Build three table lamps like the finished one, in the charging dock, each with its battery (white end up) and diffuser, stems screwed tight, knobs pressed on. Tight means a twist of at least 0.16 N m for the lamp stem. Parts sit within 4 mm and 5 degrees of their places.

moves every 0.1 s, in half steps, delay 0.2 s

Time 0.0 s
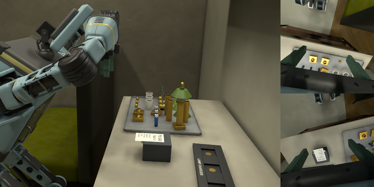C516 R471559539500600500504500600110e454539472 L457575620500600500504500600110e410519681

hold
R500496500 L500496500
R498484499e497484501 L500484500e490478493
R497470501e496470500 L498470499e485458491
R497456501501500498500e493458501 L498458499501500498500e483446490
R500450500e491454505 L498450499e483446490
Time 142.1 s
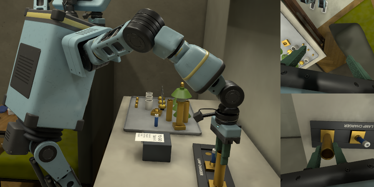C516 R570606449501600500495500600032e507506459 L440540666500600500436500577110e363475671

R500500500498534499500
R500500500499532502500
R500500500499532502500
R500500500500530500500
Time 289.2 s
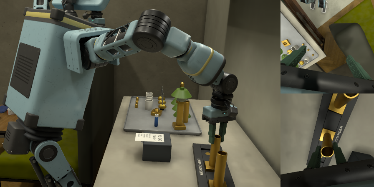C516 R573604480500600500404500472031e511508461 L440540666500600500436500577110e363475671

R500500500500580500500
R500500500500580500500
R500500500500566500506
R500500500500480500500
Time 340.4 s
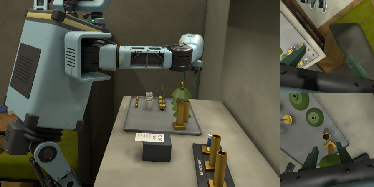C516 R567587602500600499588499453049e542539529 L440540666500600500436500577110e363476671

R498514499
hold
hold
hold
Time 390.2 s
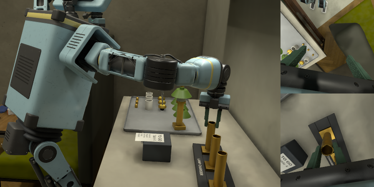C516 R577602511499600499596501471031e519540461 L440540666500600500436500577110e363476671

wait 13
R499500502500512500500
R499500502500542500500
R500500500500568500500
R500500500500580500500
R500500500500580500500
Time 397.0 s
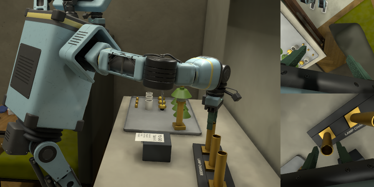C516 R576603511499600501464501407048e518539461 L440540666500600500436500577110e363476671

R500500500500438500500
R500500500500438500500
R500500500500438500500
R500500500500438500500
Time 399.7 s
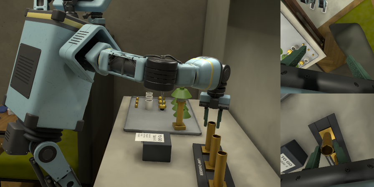C516 R577602511499600499596501471036e519540462 L440540666500600500436500577110e363476671

R500500500500500500496
hold
R500500500500500500496
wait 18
R500500500500512500500
R500500500500542500500
R500500500500568500500
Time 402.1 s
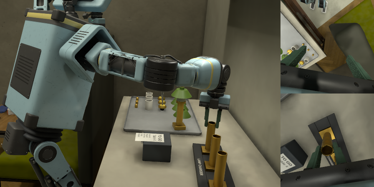C516 R577602511499600499595500470031e519540462 L440540666500600500436500577110e363476671

R500500500500580500500
R500500500500580500500
R500500500500580500500
R500500500500580500500
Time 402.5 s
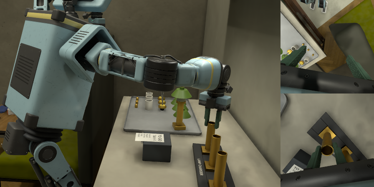C516 R577603511499600499569500428031e519540462 L440540666500600500436500577110e363476671

R500500500500580500500
R500500500500580500500
R500500500500580500500
R500500500500580500500
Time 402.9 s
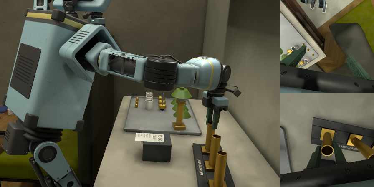C516 R577603511499600500517500401031e519540461 L440540666500600500436500577110e363476671

R500500500500578500500
R500500500500580500500
R500500500500580500500
R500500500500580500500
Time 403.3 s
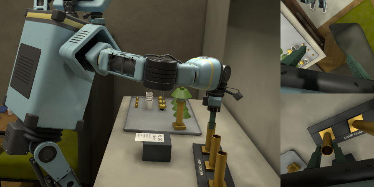C516 R577603511499600501459500409031e519540461 L440540666500600500436500577110e363476671

R500500500500580500500
R500500500500580500500
R500500500500580500500
R500500500500580500500
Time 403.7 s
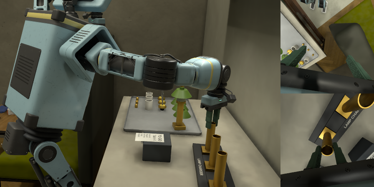C516 R577603511500600501415500448031e518539461 L440540666500600500436500577110e363476671

R500500500500580500500
R500500500500582500500
R501500498500568500500
R501500498500536500500
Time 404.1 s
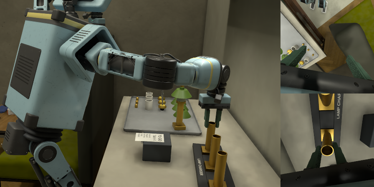C516 R577603511501600501400500505031e518539461 L440540666500600500436500577110e363476671

hold
R500500500
R500500500498500499500
hold
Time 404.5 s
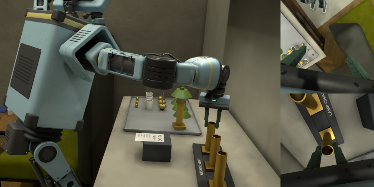C516 R577603511501600501404500529031e518539461 L440540666500600500436500577110e363476671

hold
R500500500500500500517
hold
hold
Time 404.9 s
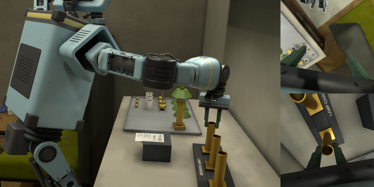C516 R577603511501600501404501529031e518539461 L440540666500600500436500577110e363476671

hold
hold
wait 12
R500500500500490500500
R500500500500466500500
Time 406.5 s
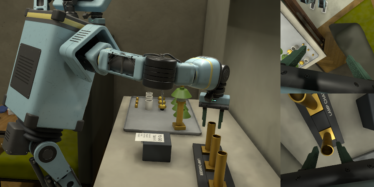C516 R577603511501600501404501529048e518539461 L440540666500600500436500577110e363476671

R500500500500448500500
R500500500500440500500
R500500500500438500500
R500500500500438500500
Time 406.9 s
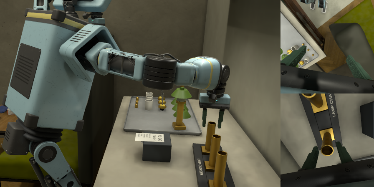C516 R577603511501600501400501501048e518539461 L440540666500600500436500577110e363476671

R500500500500438500500
R500500500500438500500
R499500502500438500500
R499500502500438500500
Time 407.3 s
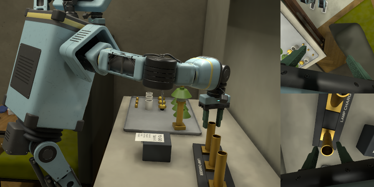C516 R577603511500600501410500456048e518539461 L440540666500600500436500577110e363476671

R500500500500438500500
R501500498500438500500
R500500500500438500500
R500500500500438500500
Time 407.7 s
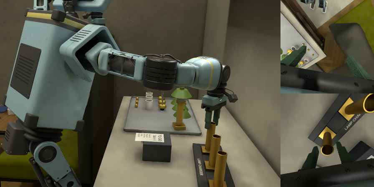C516 R577603511499600501439501421048e518540461 L440540666500600500436500577110e363476671

R500500500500438500500
R498500499500438500500
R498500499500438500500
R501500498500438500500
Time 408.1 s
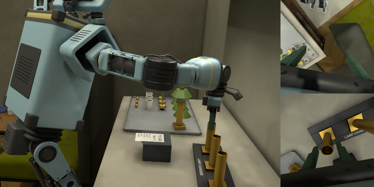C516 R577603511499600501481501402048e519540461 L440540666500600500436500577110e363476671

R501500498500438500500
R500500500500438500500
R499500502500438500500
R501500503500438500500
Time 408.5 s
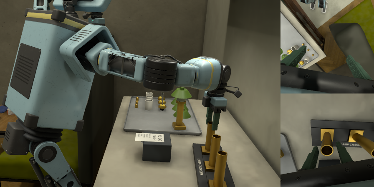C516 R576603511499600500527500404048e519540461 L440540666500600500436500577110e363476671

R502500501500438500500
R500500500500438500500
R500500500500438500500
R501500498500438500500
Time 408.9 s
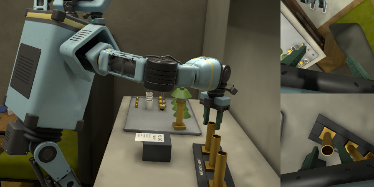C516 R577603511499600499568500426048e519541462 L440540666500600500436500577110e363476671

R501500498499438502500
R500500500500448500500
R499500502500472500500
R498500499500492500500
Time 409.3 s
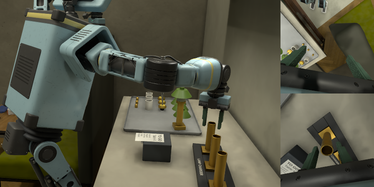C516 R577603511499600499593501464048e519541462 L440540666500600500436500577110e363476671

hold
hold
hold
hold
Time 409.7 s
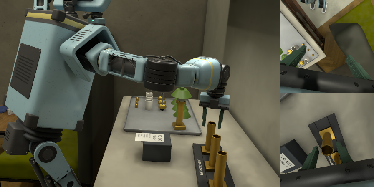C516 R577603511499600499596500471048e519541462 L440540666500600500436500577110e363476671

hold
R500500500500500500496
hold
R500500500500500500496
hold
R500500500500500500496
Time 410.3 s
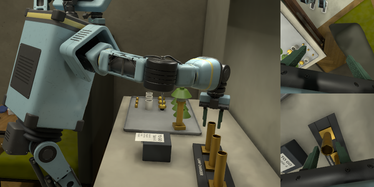C516 R577603511499600499596500471042e519541462 L440540666500600500436500577110e363476671

hold
R500500500500500500496
hold
R500500500500500500496
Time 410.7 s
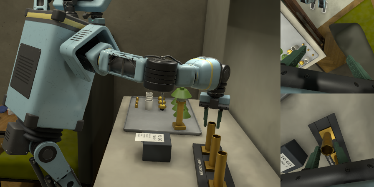C516 R577603511499600499596500471034e519541462 L440540666500600500436500577110e363476671

hold
R500500500500500500496
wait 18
R500500500500512500500
R500500500500544500500
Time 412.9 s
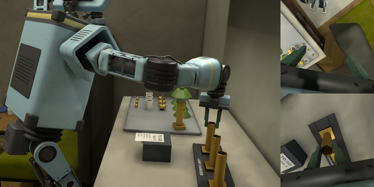C516 R577603511499600499596500471031e519541462 L440540666500600500436500577110e363476671

R500500500500570500500
R500500500500580500500
R500500500500580500500
R500500500500578500500
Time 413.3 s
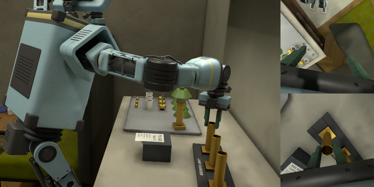C516 R577603511499600499574500433031e519541462 L440540666500600500436500577110e363476671

R500500500500580500500
R500500500500580500500
R500500500500580500500
R500500500500580500500
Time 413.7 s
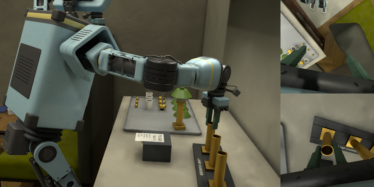C516 R576603511498600500524501403031e519540461 L440540666500600500436500577110e363476671

R500500500500580500500
R500500500500580500500
R500500500500580500500
R500500500500580500500
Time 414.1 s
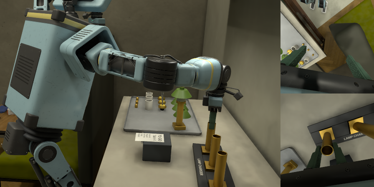C516 R576603511499600501465501406031e519540461 L440540666500600500436500577110e363476671

R500500500500580500500
R500500500498580499500
R500500500498580499500
R500500500500580500500
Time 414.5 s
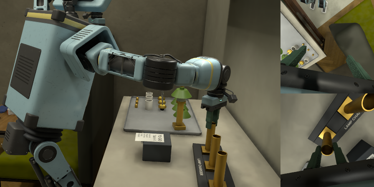C516 R576603511500600501419500442031e518539461 L440540666500600500436500577110e363476671

R500500500500580500500
R500500500500580500500
R500500500500582500500
R500500500500570500500
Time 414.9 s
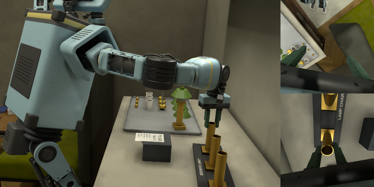C516 R577603512501600501400501497032e518539461 L440540666500600500436500577110e363476671

R500500500500536500500
R500500500500512500506
hold
hold
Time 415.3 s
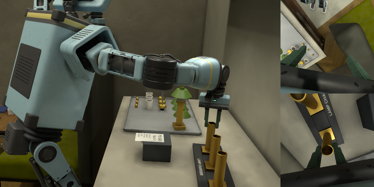C516 R577603512501600501404501528031e518539461 L440540666500600500436500577110e363476671

hold
hold
R500500500500500500518
hold
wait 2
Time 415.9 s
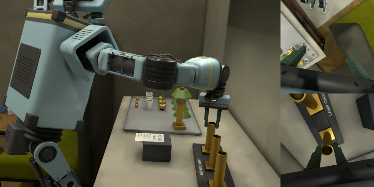C516 R577603512501600501404501528046e518539461 L440540666500600500436500577110e363476671

hold
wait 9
R500500500500500500496
hold
R500500500500500500496
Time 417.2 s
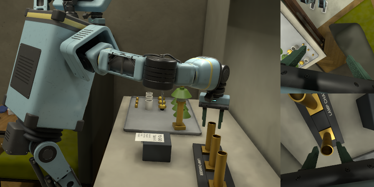C516 R577603512501600501404501529045e518539461 L440540666500600500436500577110e363476671

hold
R500500500500500500496
hold
R500500500500500500496
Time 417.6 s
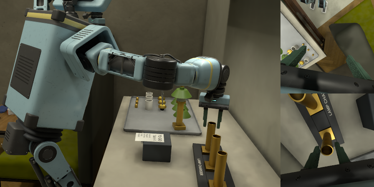C516 R577603512501600501404501529037e518539461 L440540666500600500436500577110e363476671

hold
R500500500500500500496
hold
R500500500500500500496
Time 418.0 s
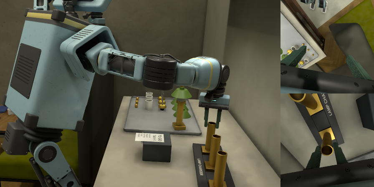C516 R577603512501600501404501529031e518539461 L440540666500600500436500577110e363476671

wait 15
R500500500500500500517
hold
hold
hold
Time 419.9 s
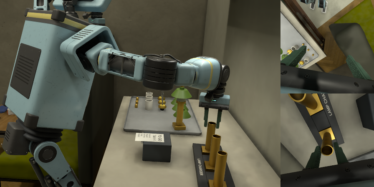C516 R577603512501600501404500529048e518539461 L440540666500600500436500577110e363476671

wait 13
R500500500500490500500
R500500500500466500500
R500500500500446500500
R500500500500440500500
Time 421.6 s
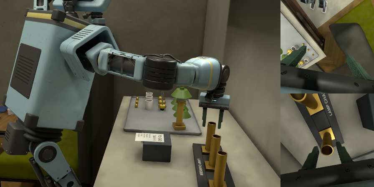C516 R577603512501600501403500523048e518539461 L440540666500600500436500577110e363476671

R500500500498438499500
R500500500498438499500
R500500500500438500500
R500500500500438500500
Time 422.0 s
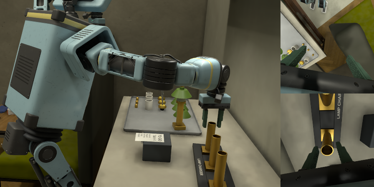C516 R577603512501600500403501477048e518540461 L440540666500600500436500577110e363476671

R500500500501438498500
R500500500501440498500
R500500500498440499500
R500500500498438499500
